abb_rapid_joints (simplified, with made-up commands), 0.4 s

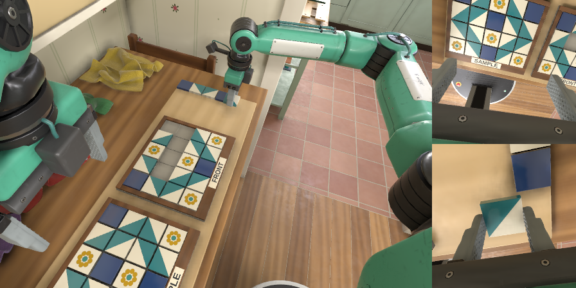R joints 81 91 -82 101 89 -90 15, 452 -611 905, -1 -1 -100, -8 -100 1, 45. L joints 102 1 -67 71 94 -115 74, 576 -82 1154, 0 0 -100, 0 -100 0, 110. Torso joints 558. Base. Camera 399 15 1435, 8 -62 -78, -96 -25 9
T_ROB_R: MoveAbsJ [81.3,91.3,-81.7,101.2,89.4,-89.8,14.7], v10, fine, tool0;
T_ROB_R: g_MoveTo 45.2;
T_ROB_L: MoveAbsJ [101.5,0.6,-67.1,71.2,94.1,-115.3,73.9], v10, fine, tool0;
T_ROB_L: g_MoveTo 110.0;
Set_torso [557.6];
Set_base [0.0,0.0,0.0];

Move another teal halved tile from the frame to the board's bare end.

T_ROB_R: MoveAbsJ [79.1,93.7,-82.7,97.1,90.1,-86.8,8.2], v150, fine, tool0;
T_ROB_R: g_MoveTo 41.6;
T_ROB_L: MoveAbsJ [101.8,0.5,-66.9,70.9,94.2,-115.5,73.7], v10, fine, tool0;
Set_torso [554.1];
Set_base [0.0,0.1,0.0];
